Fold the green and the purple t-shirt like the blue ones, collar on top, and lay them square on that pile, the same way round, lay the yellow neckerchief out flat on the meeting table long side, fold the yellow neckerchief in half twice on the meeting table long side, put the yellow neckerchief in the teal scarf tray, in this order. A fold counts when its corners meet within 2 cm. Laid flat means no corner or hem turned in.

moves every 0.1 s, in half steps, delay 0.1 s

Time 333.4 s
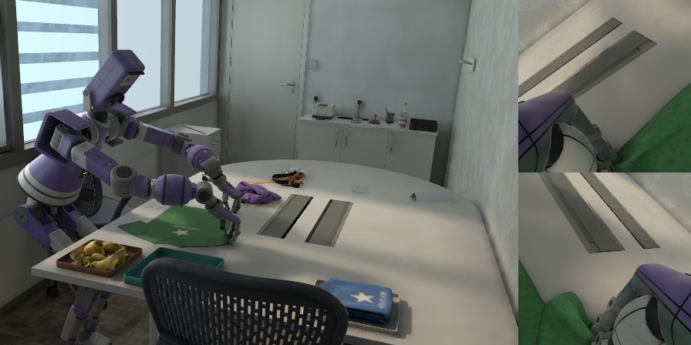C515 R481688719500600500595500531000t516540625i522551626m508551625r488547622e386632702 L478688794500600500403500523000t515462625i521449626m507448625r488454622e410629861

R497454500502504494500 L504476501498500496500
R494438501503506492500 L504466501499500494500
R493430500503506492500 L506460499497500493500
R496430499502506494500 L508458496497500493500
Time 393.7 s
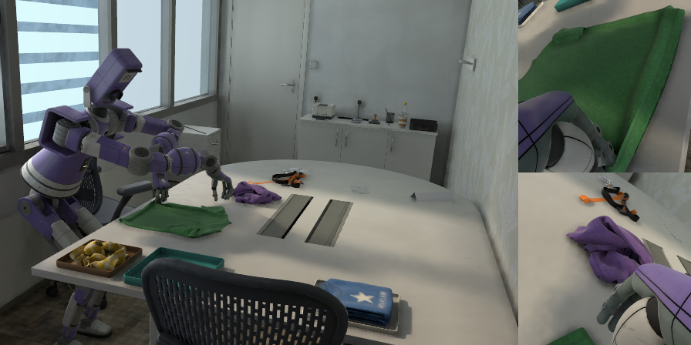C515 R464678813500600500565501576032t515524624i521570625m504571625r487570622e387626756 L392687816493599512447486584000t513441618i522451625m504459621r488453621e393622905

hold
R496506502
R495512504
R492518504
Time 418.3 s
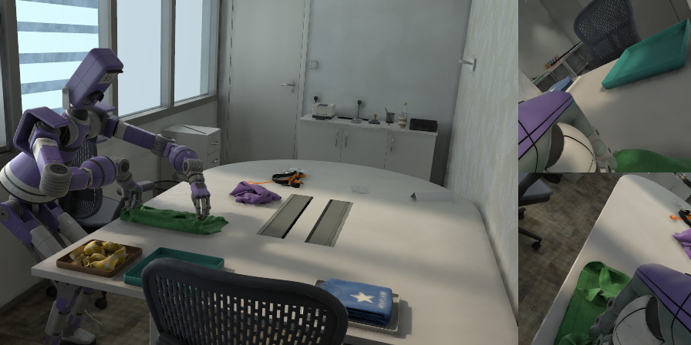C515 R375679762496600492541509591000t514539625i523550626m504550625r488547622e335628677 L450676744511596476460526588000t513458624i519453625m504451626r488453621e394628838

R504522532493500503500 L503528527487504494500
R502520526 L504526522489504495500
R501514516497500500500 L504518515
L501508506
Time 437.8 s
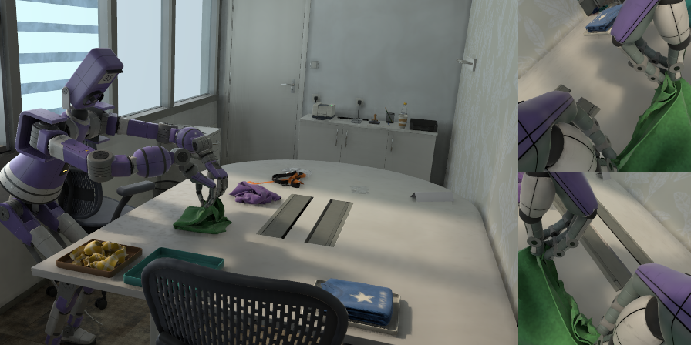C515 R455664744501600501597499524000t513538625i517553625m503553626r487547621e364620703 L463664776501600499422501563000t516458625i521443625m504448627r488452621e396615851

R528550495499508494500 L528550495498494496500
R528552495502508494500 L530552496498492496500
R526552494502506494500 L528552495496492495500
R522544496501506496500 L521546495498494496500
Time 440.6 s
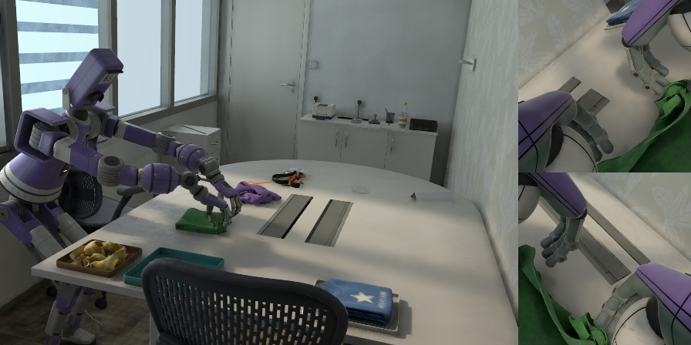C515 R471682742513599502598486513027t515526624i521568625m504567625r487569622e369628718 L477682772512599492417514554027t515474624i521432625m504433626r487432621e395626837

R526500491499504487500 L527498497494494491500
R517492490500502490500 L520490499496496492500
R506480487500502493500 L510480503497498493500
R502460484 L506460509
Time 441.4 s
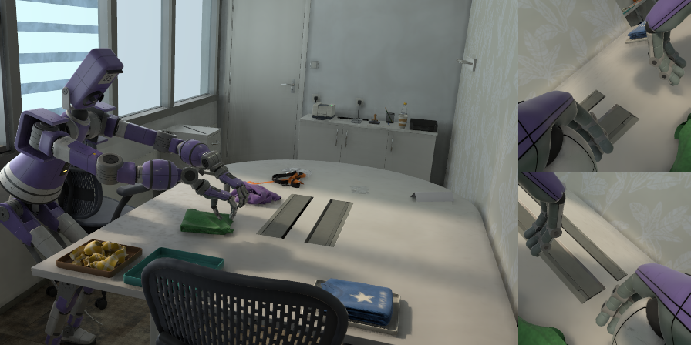C515 R476671736524597502597476510027t515526624i521568625m504567625r487569622e369625714 L484671775521597488416524549027t515474624i521432625m504433626r487432621e396623839

R477468477498488506500 L481470523504502505500e502476536
R466470476499488509500 L467474526505502506500
R457472474499488509500 L458472529504502508500
R448476473500486507500 L445476532503502507500
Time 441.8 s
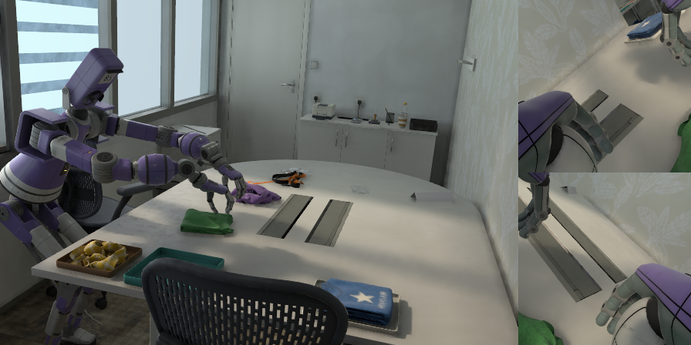C515 R472664732520598503596479517027t515526624i521568625m504567625r487569622e366621707 L481665779518598490416521551027t515474624i521432625m504433626r487432621e396618847

R444478472498486506500e463488437 L435476533503502507500
R433480470497486508500 L426480536504500508500
R427484468499488509500 L420482534504502508500e476482569
R418488464501488508500 L410486537503502507500
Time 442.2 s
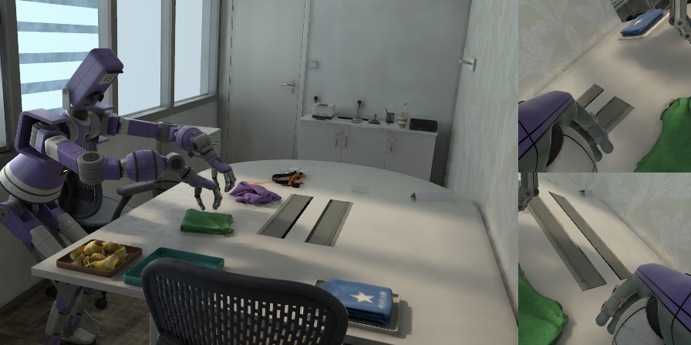C515 R458659725515599502595485528027t515526624i521568625m504567625r487569622e358619693 L466659787513599493416515552027t515474624i521432625m504433626r487432621e393616862

R415492464500486507500 L406492539503502507500
R425496471500488507500 L415496533503502507500
R443498480500492507500 L435498525503502507500
R469502488 L465500515
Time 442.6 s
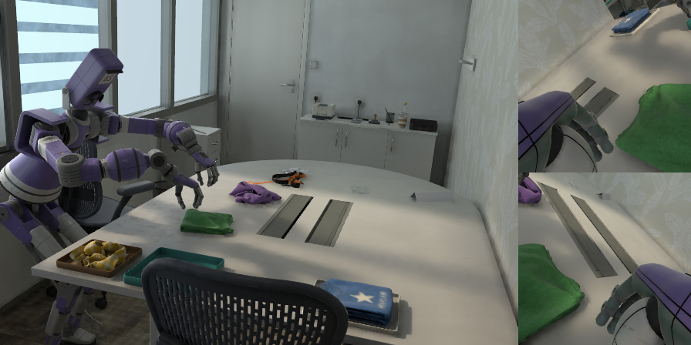C515 R440656718510599503593489536027t515526624i521568625m504567625r487569622e345619681 L447656795509599494416511554027t515474624i521432625m504433626r487432621e386614877

R491502496 L489502505
hold
hold
R498500496501496498500 L491502481498492499500t500503500i500497500m500497500r500497500
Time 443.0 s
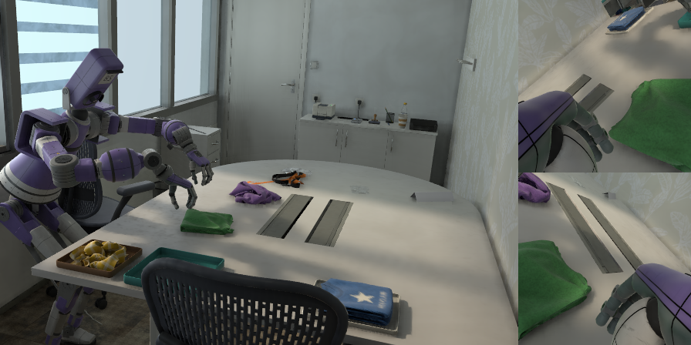C515 R436657717508600503592492538027t515526624i521568625m504567625r487569622e342619678 L442657797507600495416509554027t515474624i521432625m504433626r487432621e384614880

R497498490501492498500 L481506462500484497500t500506500i500494500m500494500r500494500
R494496484501488498500 L472512443499478494500m500494500
R490494483502486497500 L473518434497474493500e529516445
R488494479503486495500 L475524428497470493500
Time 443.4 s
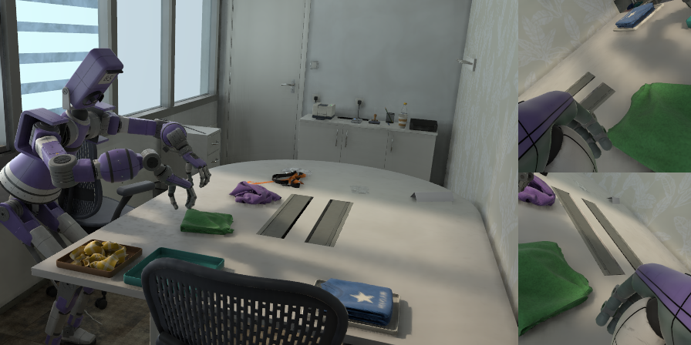C515 R436656716508600504590491542027t515526624i521568625m504567625r487569622e341619678 L440657792509599495412510547035t515478624i521428625m504428626r487427622e386616875

R487494476503486495500 L481528430497470493500
R486492475503484495500 L485536428497470493500
R484492474503482495500 L491538433499470494500
R482490470505480493500 L494544432499468494500e513532402
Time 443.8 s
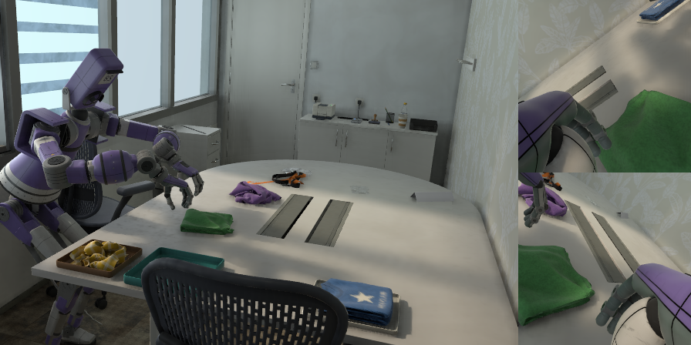C515 R433654710512599508584486553027t515526624i521568625m504567625r487569622e337620675 L435664775516599496404516524039t515480624i521426625m504426626r487426622e393622858

R483492468505478493500 L499548436500470493500e506530401
R485490472503482495500 L504546446501476496500e500528417
R491494481502488497500 L505538465500482497500
R494496491501492498500 L504522481500490497500
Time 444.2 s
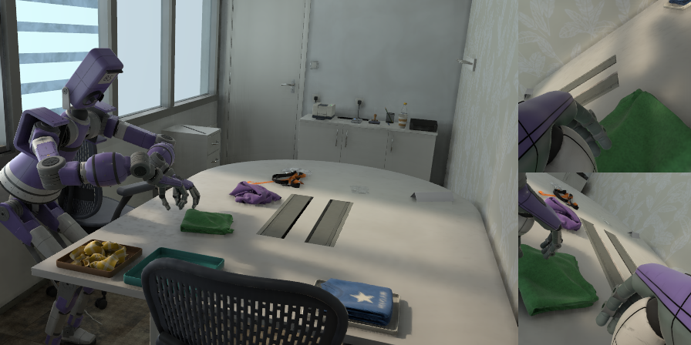C515 R429653705515598512575481563027t515526624i521568625m504567625r487569622e333620674 L434673762520598499402520504039t515480624i521426625m504426626r487426622e394629838

hold
hold
hold
L500506500
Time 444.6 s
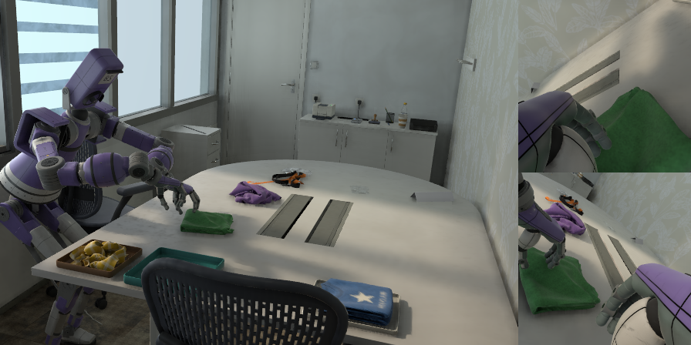C515 R428652703515598514572479566027t515526624i521568625m504567625r487569622e333621674 L435677759521598501402521498039t515480624i521426625m504426626r487426622e393631834

L500512500
L497518500
L496524499
L497526500
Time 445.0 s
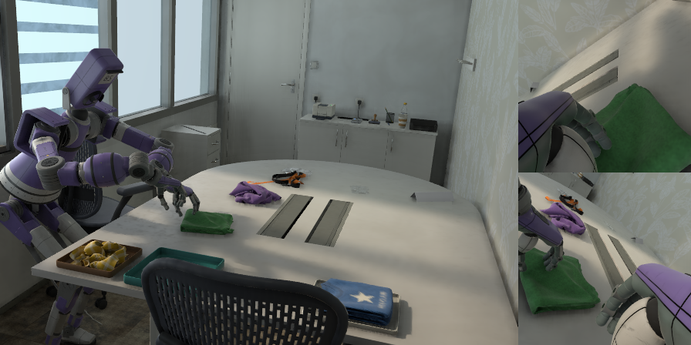C515 R428652703515598514572479566027t515526624i521568625m504567625r487569622e333620674 L435679759521598501402521498039t515480624i521426625m504426626r487426622e393632834

L498526499
L500526500
L500526500
L500520500
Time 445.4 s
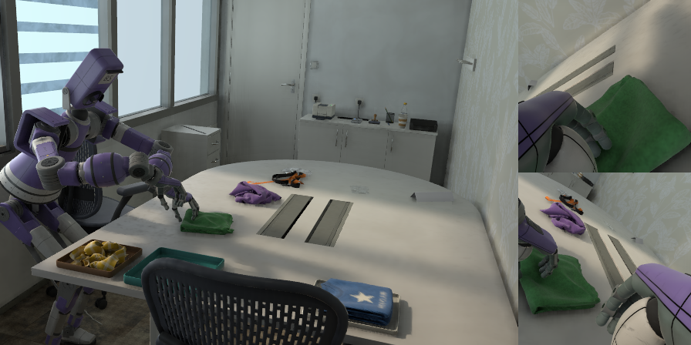C515 R428652703515598514572479566027t515526624i521568625m504567625r487569622e333620674 L434685759521598501402521498039t515480624i521426625m504426626r487426622e392635834

L500514500e500500500
L499510502
hold
hold
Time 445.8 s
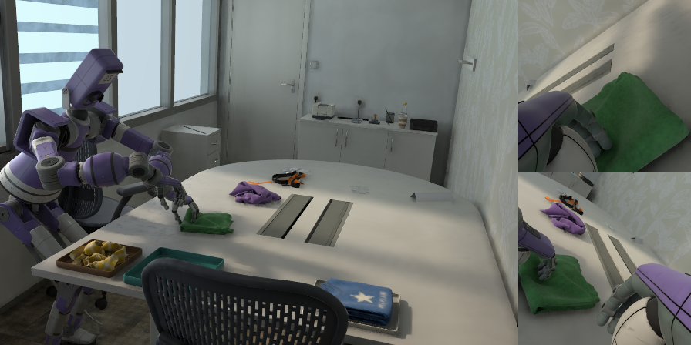C515 R428652703515598514572479566027t515526624i521568625m504567625r487569622e333620674 L434687759521598500402521498038t515480624i521426625m504426626r487426621e392636833

hold
Lm500501499
Lt500495500i500504500m500506499r500505500
L500506503m500505500
L500508503i500504500m500504500r500505500
L500508503t500497500i500504500m500504500r500505500
Lt500497500i500504500m500505500r500505500
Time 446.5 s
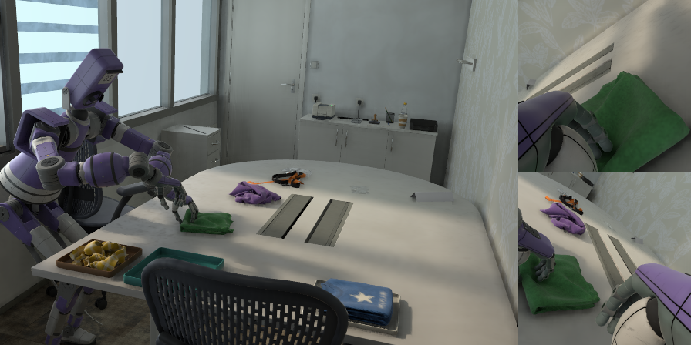C515 R428652703515598514572479566027t515526624i521568625m504567625r487569622e333621674 L434688759521598500402521498030t515476624i521430625m504430625r487430622e391636833

L502510501i500504500r500505500
Lt500497500i500504500m500505500r500505500
Li500504500m500505500r500505500
Lt500497500i500504500m500505500r500505500
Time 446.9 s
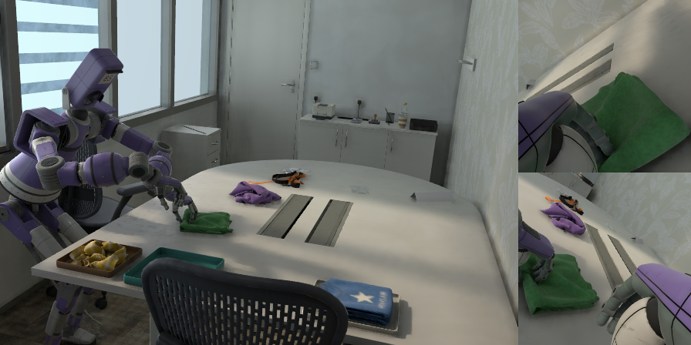C515 R428652703515598514572479566027t515526624i521568625m504567625r487569622e333621674 L434688759521598500402521498023t515473624i521435625m504435625r487435622e391636833

Li500504500m500505500r500506500
Lt500497500i500505500m500505500r500506500
L500508503t500497501i500505500m500506500r500506500
Lt500496501i500505500m500506500r500506499
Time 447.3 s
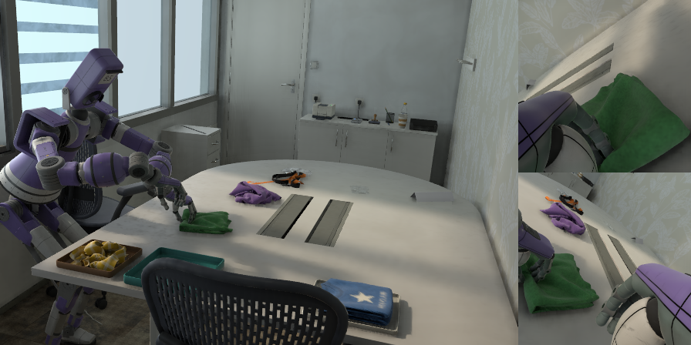C515 R428652703515598514572479566027t515526624i521568625m504567625r487569622e333621674 L434688759521598500402521498014t515470624i521440625m504441626r487442622e391636833

Lt500496500i500505500m500506500r500507499
Lt500494500i500506500m500506500r500506499
Lt500494499i500506499m501507499r500506500
Lt500493500i500507499m501502499
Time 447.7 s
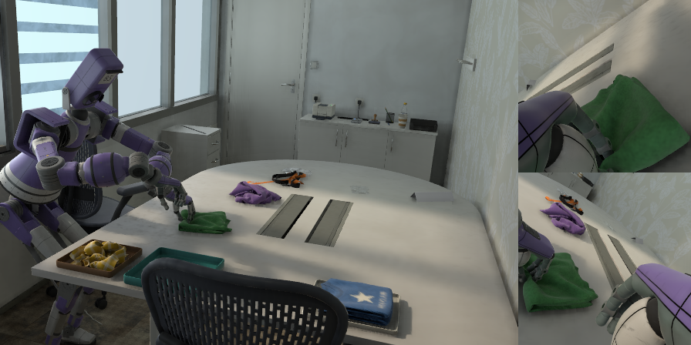C515 R428652703515598514572479566027t515526624i521568625m504567625r487569622e333621674 L434688759521598500402521498005t515466625i521446626m503447626r487449622e391636833

Lt500496499i500504499m500503499
Lt501485495i499508497m500506498
L500508503t502474490i498515494m501510496
L500498503t503468486i498518492m501511495
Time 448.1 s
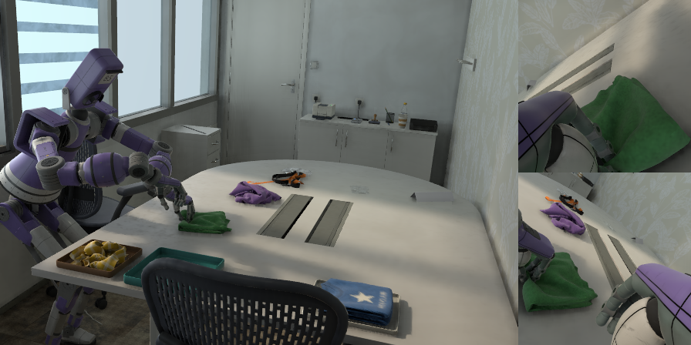C515 R428652703515598514572479566027t515526624i521568625m504567625r487569622e333621674 L434688759521598500402521498001t515465625i522448626m504449626r487451622e391636833

L500486503i497518492
L503470502
L507458500t504468486i499519492
L510456500
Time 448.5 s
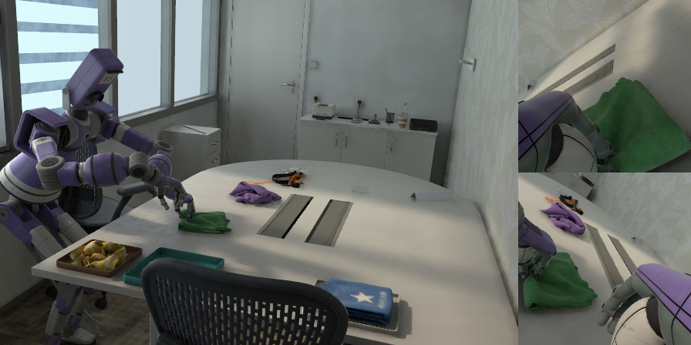C515 R428652703515598514572479566027t515526624i521568625m504567625r487569622e333621674 L434685759521598501402521498000t515464625i522449626m502451626r487452622e392635834

L513458499m503510495e510472500
L514456498
L513456499500502500500
L514456500
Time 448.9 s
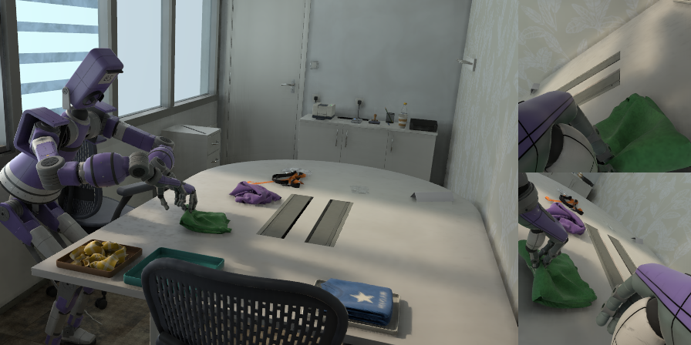C515 R428652703515598514572479566027t515526624i521568625m504567625r487569622e333620674 L437675759521598501402521498000t515464625i520450626m507450626r487453622e394630834

L518458503500502500500
L520458502
L522458501500502500500
L522458501
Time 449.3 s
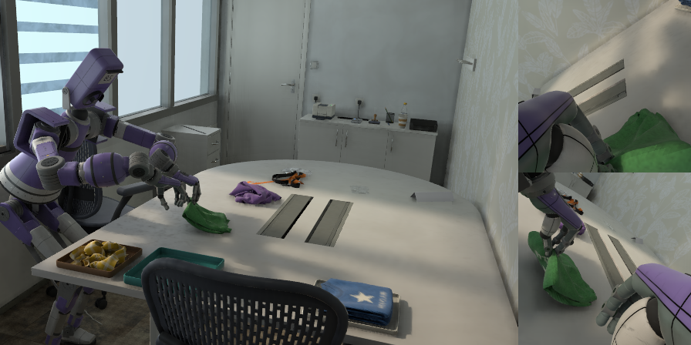C515 R428652703515598514572479566027t515526624i521568625m504567625r487569622e333620674 L441666759521598500402521499000t516465625i520450626m508450626r487453622e395625835

L523460502500502500500e507472500
L522466501
L514478500
L507488500
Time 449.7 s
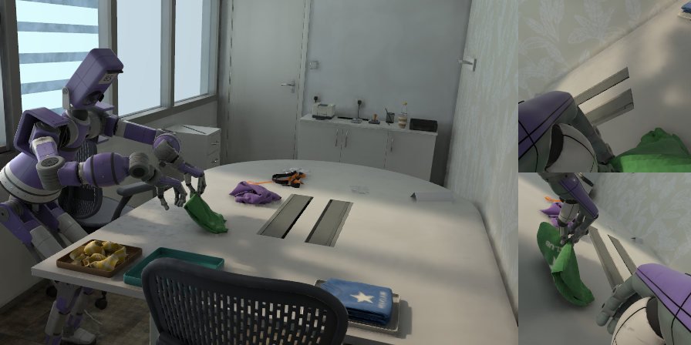C515 R428652703515598514572479566027t515526624i521568625m504567625r487569622e333620674 L446657759521598500402521501000t516465625i520450626m508450626r487453622e397620834

hold
hold
hold
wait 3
R497494498500502500500 L503488500500502500500
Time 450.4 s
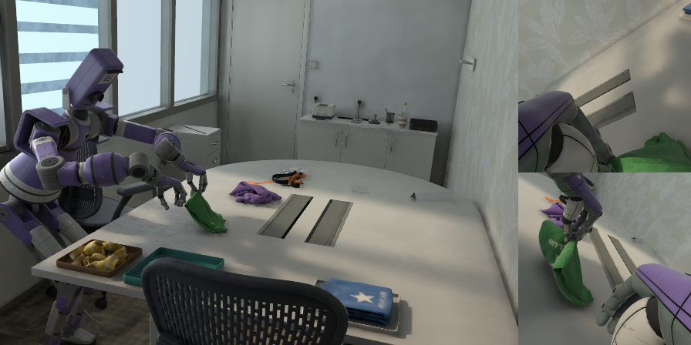C515 R428652703515598514572479566027t515526624i521568625m504567625r487569622e333620674 L446656759521598500402521501000t516465625i520450626m508450626r487453622e397619834

R491488496 L507474500500504500500
R486480495499502502500 L510458503501504498500
R482476497498504503500e485482490 L511448505500504497500
R481472499e484478488 L507448510500504497500
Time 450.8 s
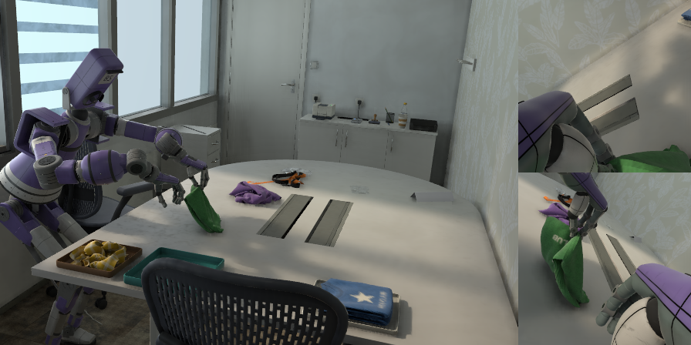C515 R426649702515598513573480565027t515526624i521568625m504567625r487569622e332619673 L448649760522598500402522503000t516465625i520450626m508450626r487453622e397617835

R481470499499504502500 L505448513500506497500
R480468501499504502500 L505448513
R480464501499504502500 L504450515501504498500e502470518
R479462502 L501452516500506497500
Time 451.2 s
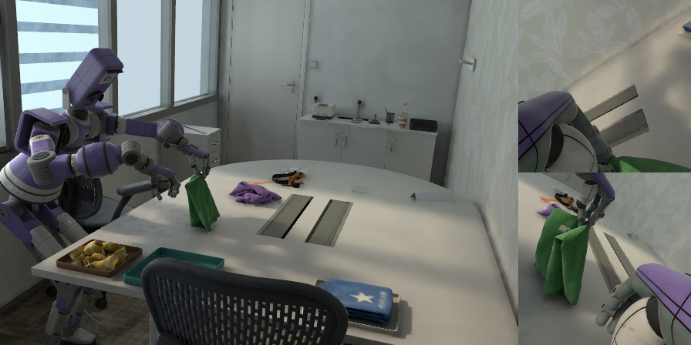C515 R422643702514598511575482563027t515526624i521568625m504567625r487569622e328615670 L449639762523597499403523506000t516465625i520450626m508450626r487453622e398612838

R478462504498502503500 L501452520500508497500
R480458508 L498454523500508497500
R479456509499502502500 L496454527499508494500
R477454511499502502500 L491456530499508494500
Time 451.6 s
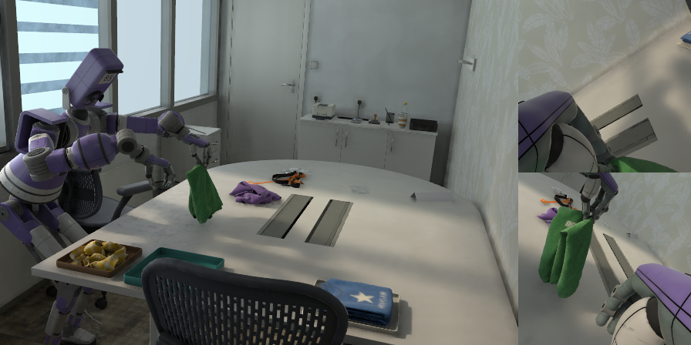C515 R417633703513599510577484562027t515526624i521568625m504567625r487569622e326612669 L450627767526597497404526512000t516465625i520450626m508450626r487453622e398606843

R477454515500502503500 L489458534500508497500
R479450522500502503500 L487460535500508497500
R478450524499502502500 L487462535500508497500e491484540
R482458519 L488470531500508497500e491486537
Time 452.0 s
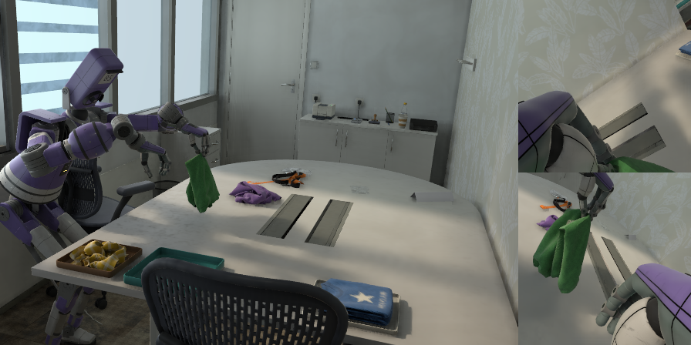C515 R412622707512599509578485561027t515526624i521568625m504567625r487569622e324608668 L447618774529596494406529518000t516465625i520450626m508450626r487453622e397604851

R485468514499500502500 L490478525500506497500e492490529
R493484507 L495488511e496496512
R499494502 Le498496506
hold
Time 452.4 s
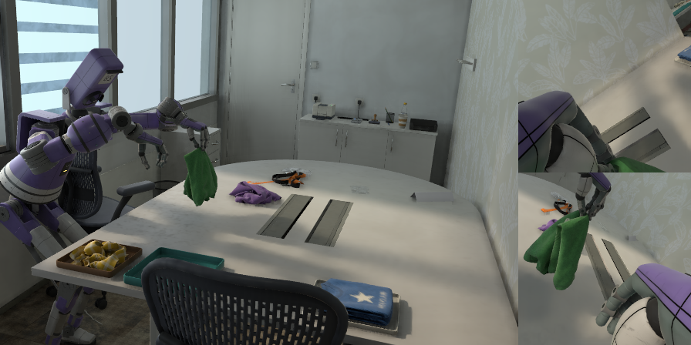C515 R410617710511599508578486561027t515526624i521568625m504567625r487569622e325606668 L446614779530595493407531521000t516464625i520450626m508450626r487453622e395602858

L500500500
hold
hold
hold
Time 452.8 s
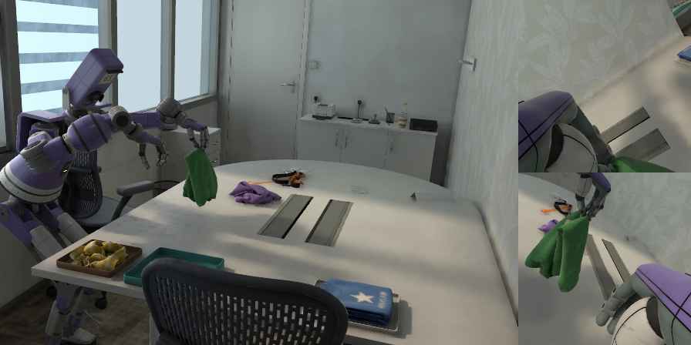C515 R410617710511599508578486561027t515526624i521568625m504567625r487569622e325605668 L445614778530595493407531521000t516464625i520450626m508450626r487453622e395601858

hold
hold
hold
hold
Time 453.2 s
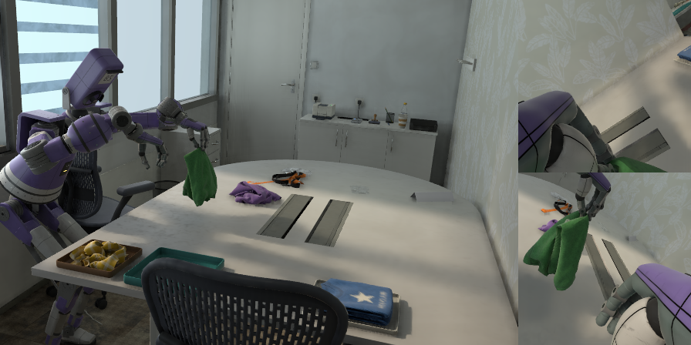C515 R410617710511599508578486561027t515526624i521568625m504567625r487569622e325605668 L446614778530595493407531521000t516464625i520450626m508450626r487453622e395601858

hold
hold
hold
hold
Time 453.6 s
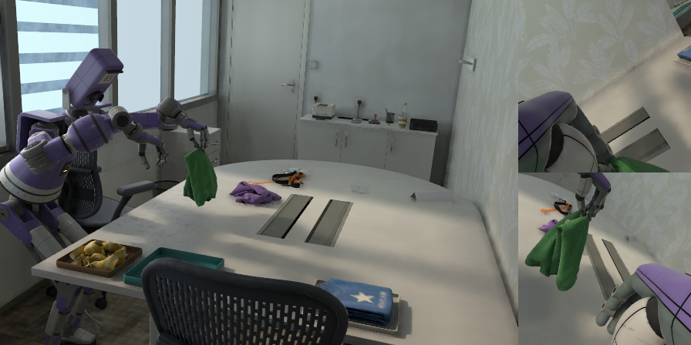C515 R410617710511599508578486561027t515526624i521568625m504567625r487569622e325605668 L446614778530595493407531521000t516464625i520450626m508450626r487453622e395601858

hold
hold
hold
hold
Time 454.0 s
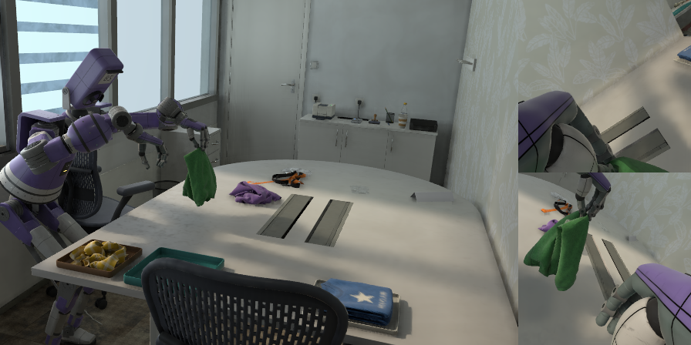C515 R410617710511599508578486561027t515526624i521568625m504567625r487569622e325605668 L446614778530595493407531521000t516464625i520450626m508450626r487453622e395601858

hold
hold
hold
hold
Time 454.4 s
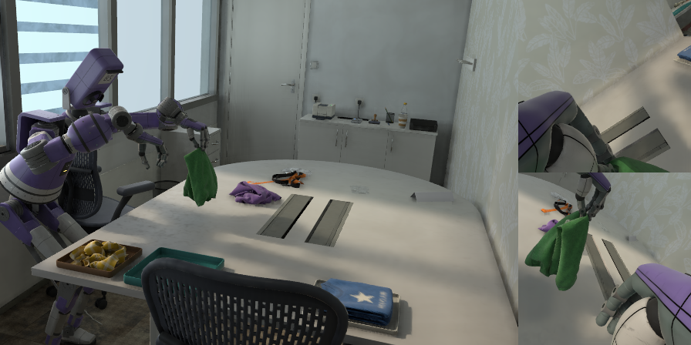C515 R410617710511599508578486561027t515526624i521568625m504567625r487569622e325605668 L446614778530595493407531521000t516464625i520450626m508450626r487453622e395601858

hold
hold
hold
hold
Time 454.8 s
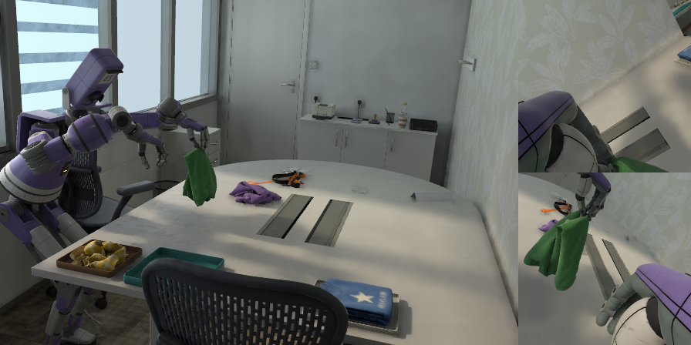C515 R410617710511599508578486561027t515526624i521568625m504567625r487569622e325605668 L446614778530595493407531521000t516464625i520450626m508450626r487453622e395601858

hold
hold
hold
hold
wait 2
